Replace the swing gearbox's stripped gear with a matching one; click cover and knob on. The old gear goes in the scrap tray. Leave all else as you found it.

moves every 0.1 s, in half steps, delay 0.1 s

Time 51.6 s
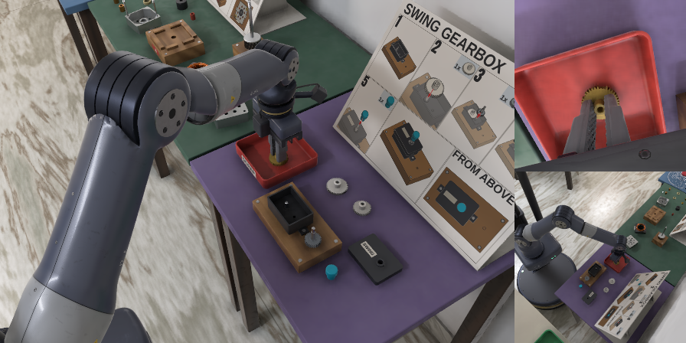C548 R499682424500600500550500413013e460586358

hold
R499498499
hold
hold
R500498497
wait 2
R500498497500500500514
R500498497501502499513
hold
R499498499500500500500
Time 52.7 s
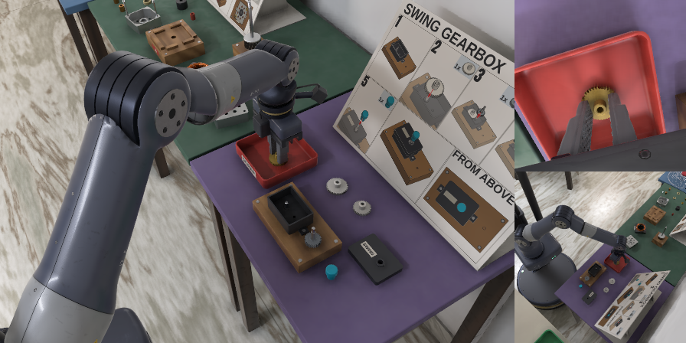C548 R499682424500600501549500413026e460586358

hold
hold
R499496499
R500492497
R500486497500500500504
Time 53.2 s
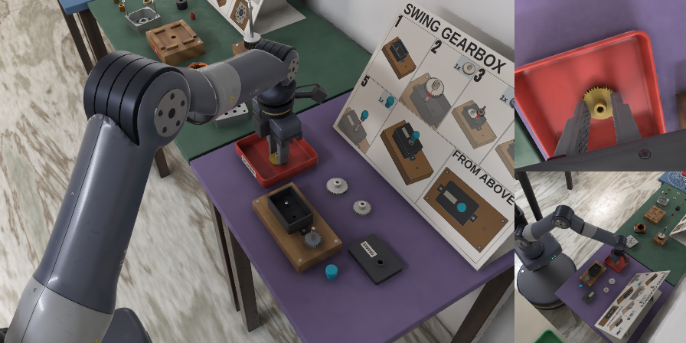C548 R499682424500600500549500413026e460586358

R500478497
R500468497
R503460494
R510458490
R525468480
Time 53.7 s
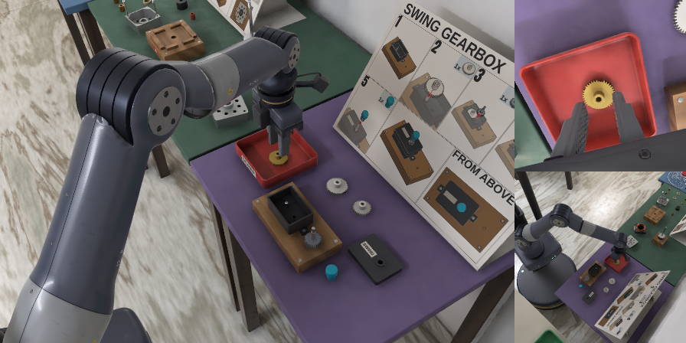C548 R499674424500600500549500413030e460584356

R539480469
R549490465
R553496463500500500504
R552502462
R551504461
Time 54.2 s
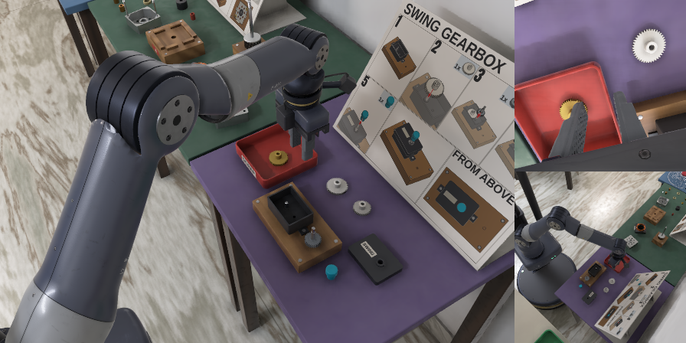C548 R512671416500600500549500413034e464582352

R549502462
R548500463
R545500466
R538506470
R523516481
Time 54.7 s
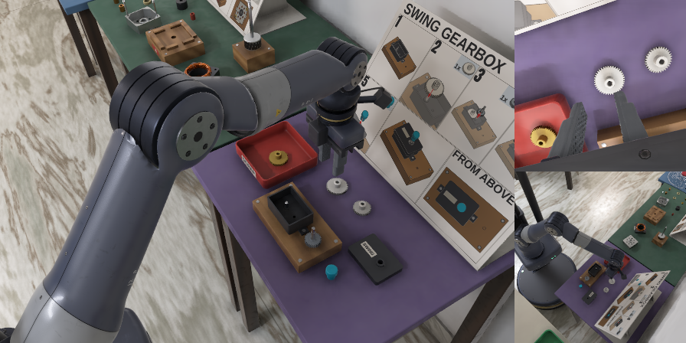C548 R526672405500600500549500413034e472584347

R510524490
R504522496
R500514497
hold
hold
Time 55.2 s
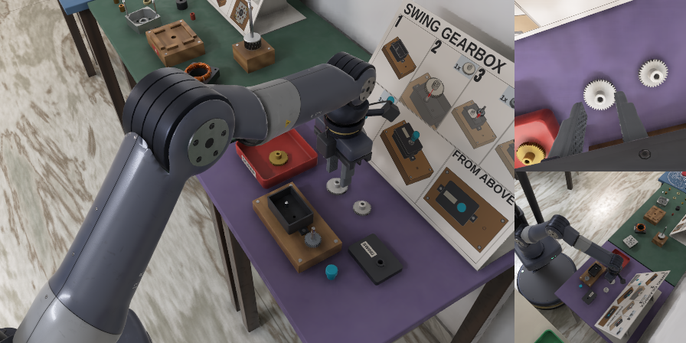C548 R527677405500600500549500413034e473586348

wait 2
R499502499500500500503
R499506499500500500494
R500512497500502500500
R499514496500504500491
R499516496500504500500
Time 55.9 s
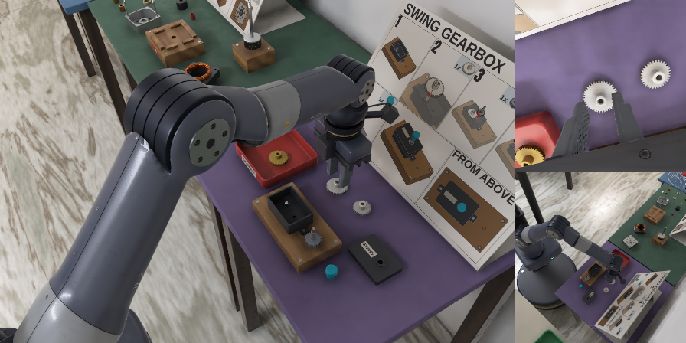C548 R527679405500600500549500413028e474587348

R497516497
R497512497501502499500
R497508497
R499502499500502500500
R499498499500502500503
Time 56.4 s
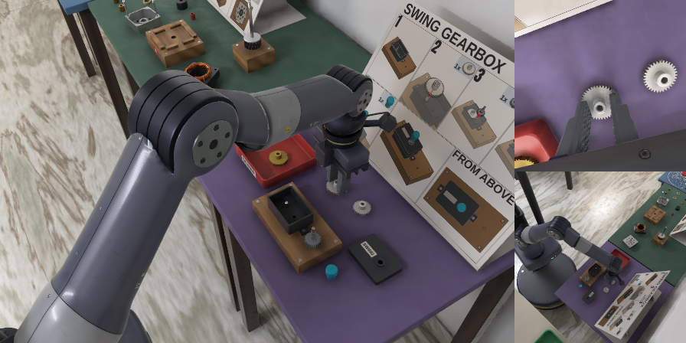C548 R527683404500600500546500411023e474588349

R499498499500500500500
R499498499500500500495
hold
hold
hold
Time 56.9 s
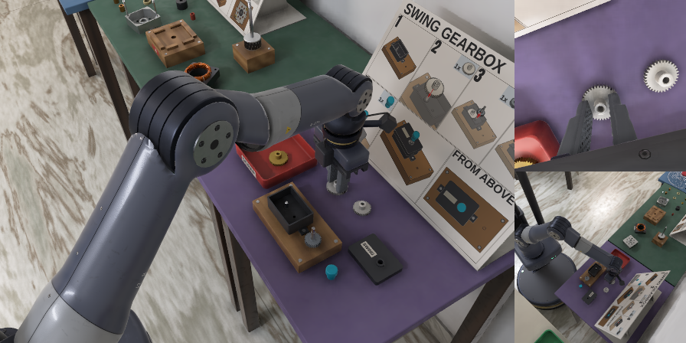C548 R527683405500600500546500411021e474588349

hold
R499498496500500500496
hold
R500496497500500500483
hold
hold
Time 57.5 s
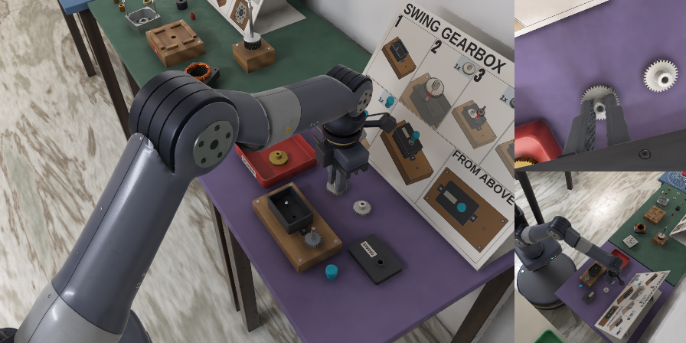C548 R527683404500600500546500411013e474588349

hold
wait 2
R499494496
R499488496
R497480497
R499472499
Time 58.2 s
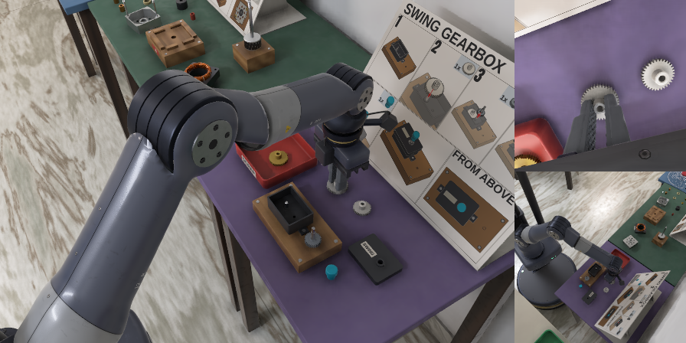C548 R527682404500600500546500411013e474587349

R500462500501498499500
R500456497
R497450494
R495448491501498501500
R481452485
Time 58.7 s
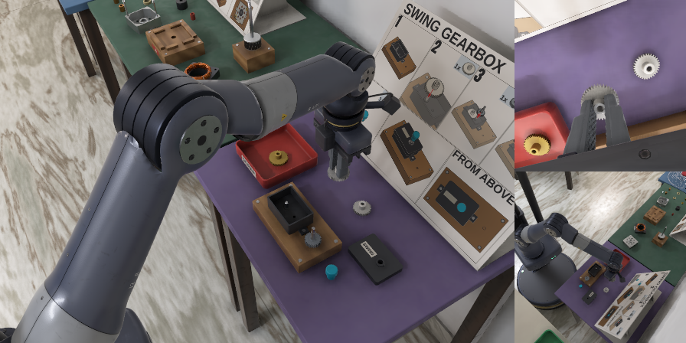C548 R527671404500600500547500412013e472584347

R465462475
R454478469
R452492466499498501500
R449496463
R449494463500498500500
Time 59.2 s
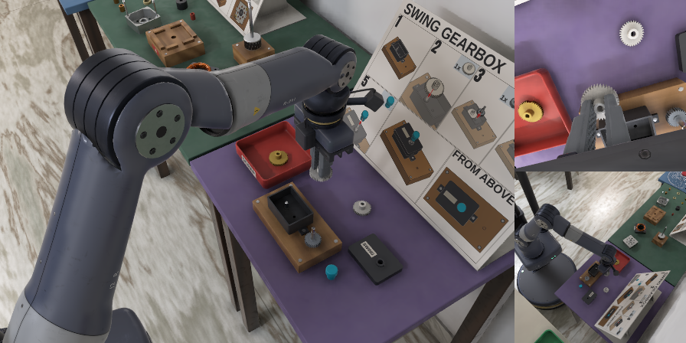C548 R515664396500600500548500412013e463572338

R452494466
R454498469
R457500472
R463502475500498500500
R474512481
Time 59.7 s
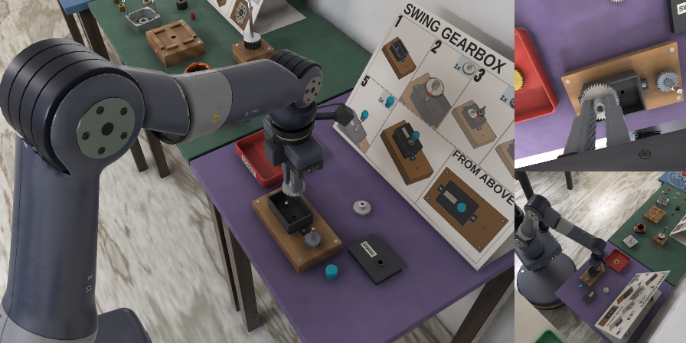C548 R503664388500600501549500413013e455565332

R486520488
R495518494
R499510496
hold
R500500497
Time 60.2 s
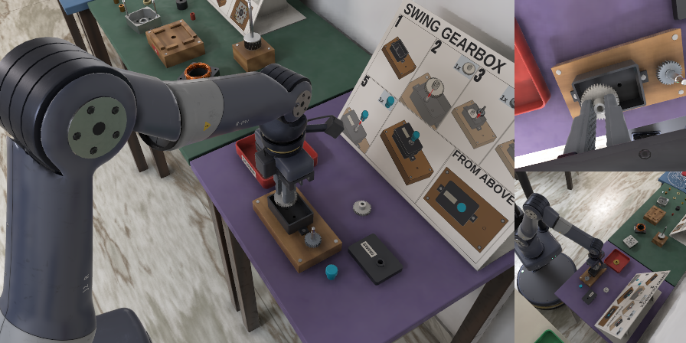C548 R501668387500600500550500413013e455565332

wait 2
R499500499
R499502499
R499504499
R499504499
R500504500
R500504500
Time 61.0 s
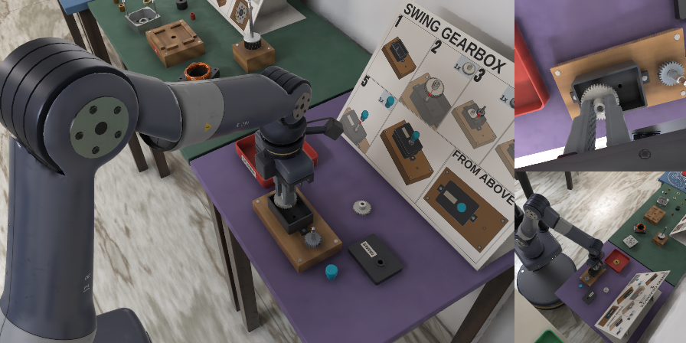C548 R501669387500600500549500413013e455565332

R499504499
R500504497
hold
hold
hold
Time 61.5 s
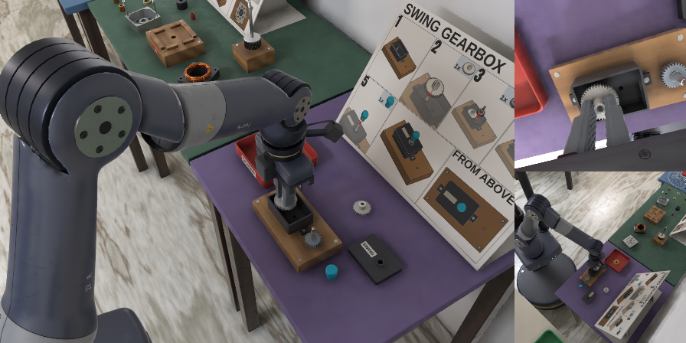C548 R501670387500600500549500413013e455566333

hold
R501498499
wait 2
R500500497
hold
R500500497
R500502497
R499502499
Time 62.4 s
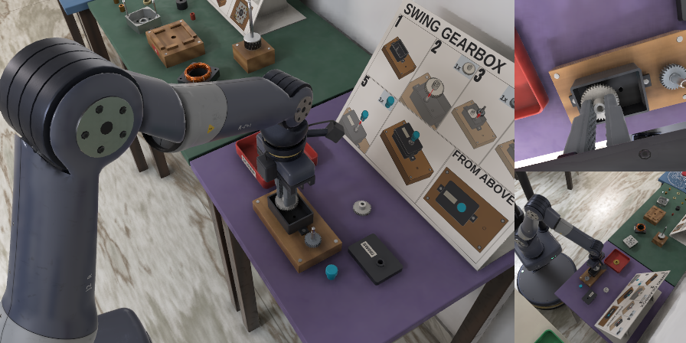C548 R502671387500600500550500413013e456566333

R499500499
R499500499
R500502497
R500502497
R501504499
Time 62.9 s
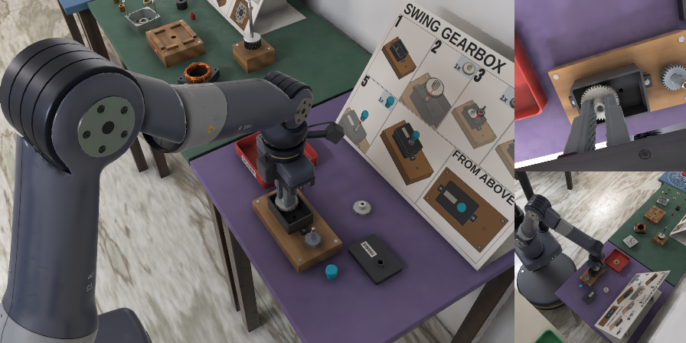C548 R502671387500600500550500413013e456566333

R500504500
R500504500
hold
R500504500
hold
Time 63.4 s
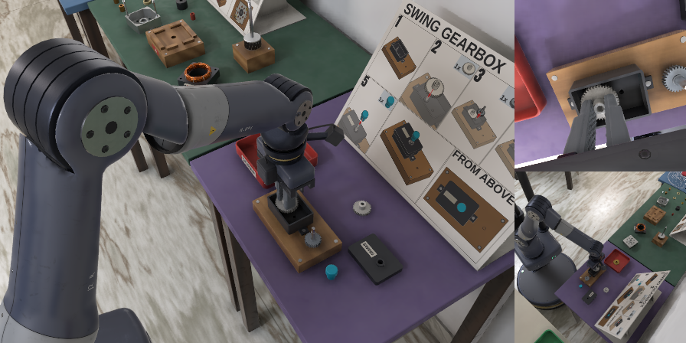C548 R502673387500600500549500413013e456566334

R499502499
R500502497
R500504497
hold
R499502499
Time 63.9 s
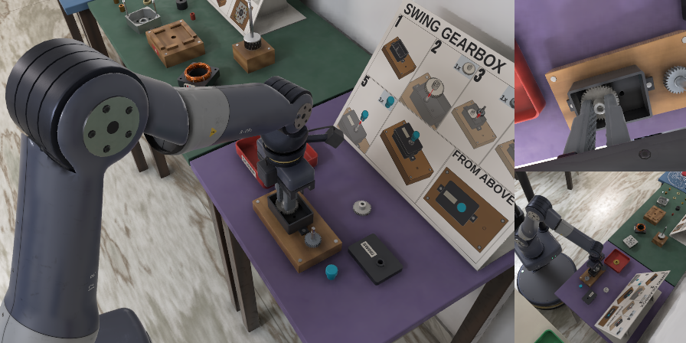C548 R502674387500600500550500413013e456567334

hold
R499502499
hold
R499502499
hold
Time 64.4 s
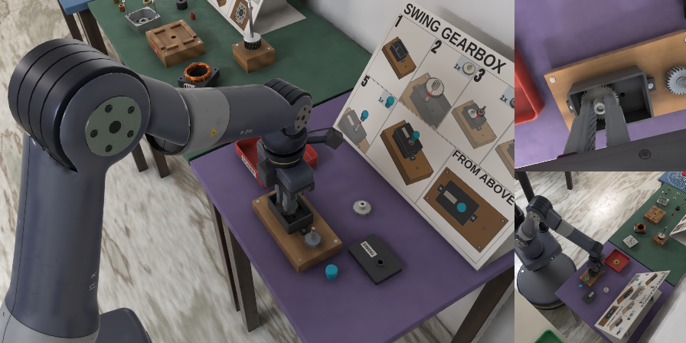C548 R502674387500600500549500413013e457567334

R499502499
R500504497
R499498499
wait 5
R499500499500500500515
R499500499500500500507
hold
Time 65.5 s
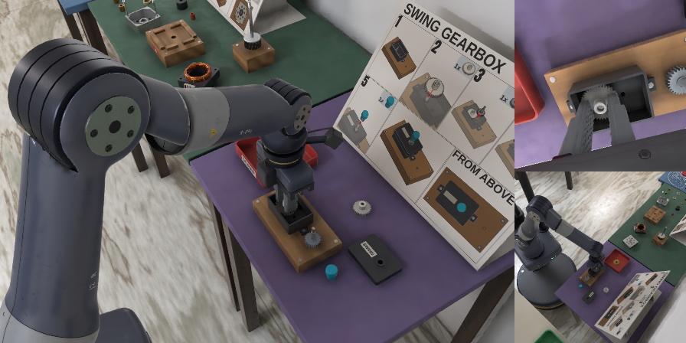C548 R502675387500600500550500413021e457567334

hold
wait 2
R499492499
R499486499
R499478499
R499472499
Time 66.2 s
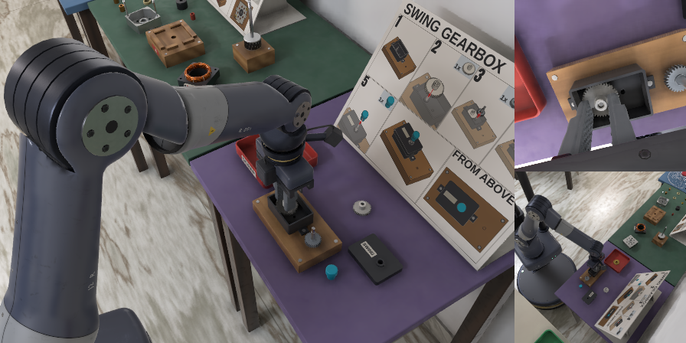C548 R501672387500600500549500413020e456566333

R500464497
R502458496
R506460483
R514468471501500501504
R520480462
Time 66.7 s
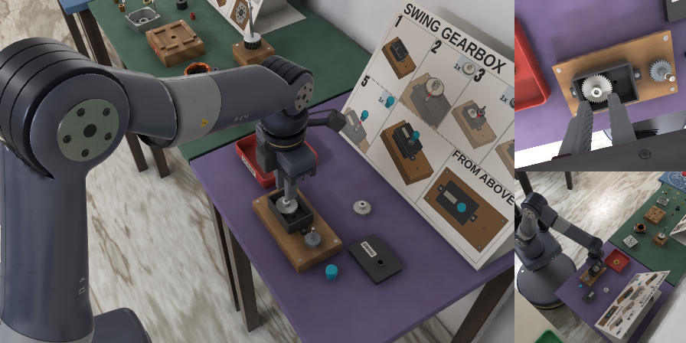C548 R503662384500600501549501413020e453563328

R523494457
R523498454
R524498455
R525498460
R527500461
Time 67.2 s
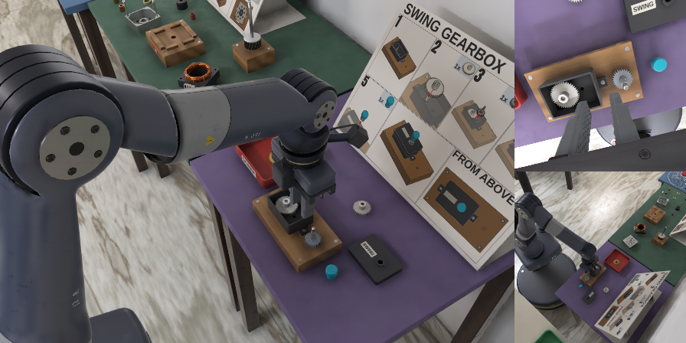C548 R510661373499600501549501413024e455562323

R521508470
R511516479
R503516489
R500510494
hold
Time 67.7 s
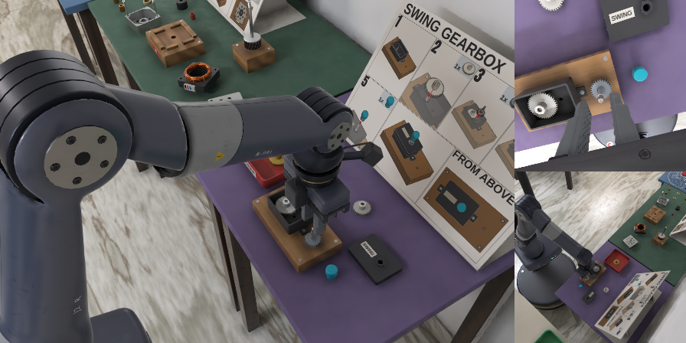C548 R513664368499600501550501413024e456562322

R499502499
hold
hold
hold
R499502499
R499508499499500499497
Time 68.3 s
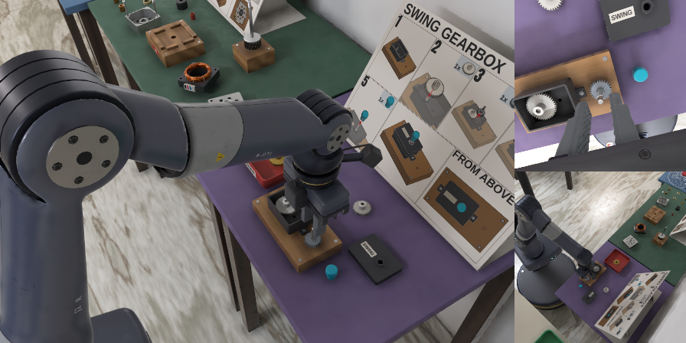C548 R513665368500600501550501413024e457562323

R499518499499500499507
R497522497500500500505
R497524497500500500500
R499522499
R499518499
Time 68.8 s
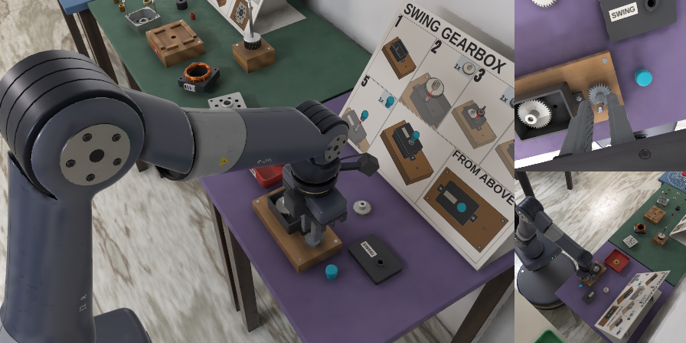C548 R512671368500600500549500413018e459564325

R499510499
R500504497
R500500497500500500503
hold
R499498499500500500497
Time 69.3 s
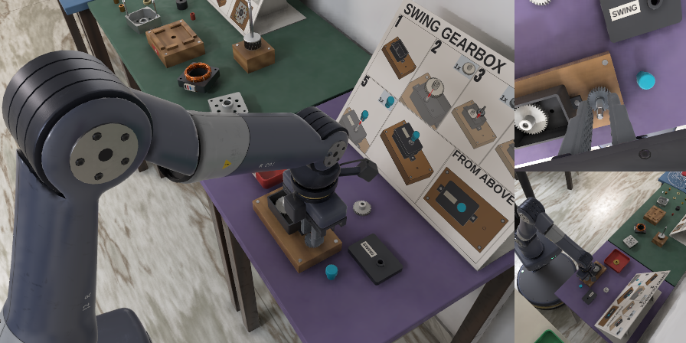C548 R512673368500600500550500413021e459564325

hold
hold
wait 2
R500500497500500500495
hold
R501498499
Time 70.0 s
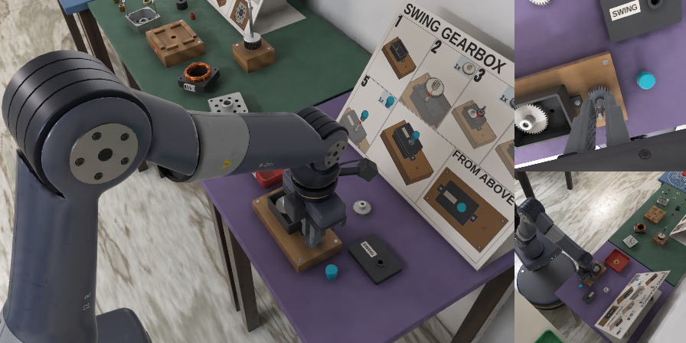C548 R512673368500600500550500413012e459564325

R501498499
R500500497500500500488
hold
hold
hold
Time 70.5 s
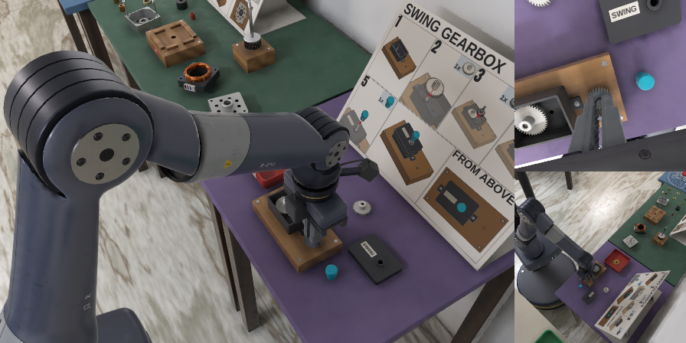C548 R513673368500600500550500413006e460564325

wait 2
R499498499
R499496499
R499494499
R499492499
R499490499
R500490497
R500490497
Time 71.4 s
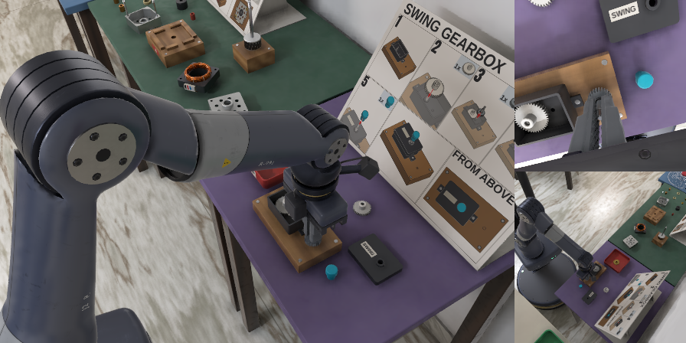C548 R513671368500600499550500413006e459564325

R501490499
R500492500
R499494499
hold
hold
